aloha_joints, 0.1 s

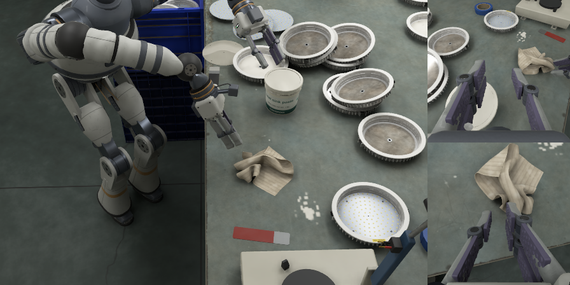R joints 149 9 50 80 106 42 27, 602 -18 826, 50 18 -85, 57 -81 16, 21. L joints 162 55 58 120 -118 -47 66, 554 184 949, 82 -22 -53, -26 -97 0, 39. Torso joints 345. Camera 1235 -724 1761, -50 50 -71, 72 70 -2
[2.819, 0.959, 1.006, 2.101, -2.055, -0.812, 1.160, 0.32, 2.594, 0.158, 0.874, 1.391, 1.855, 0.732, 0.477, 0.17, 0.345]

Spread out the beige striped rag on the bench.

[2.819, 0.959, 1.005, 2.100, -2.055, -0.812, 1.160, 0.32, 2.574, 0.149, 0.871, 1.371, 1.851, 0.725, 0.472, 0.17, 0.345]
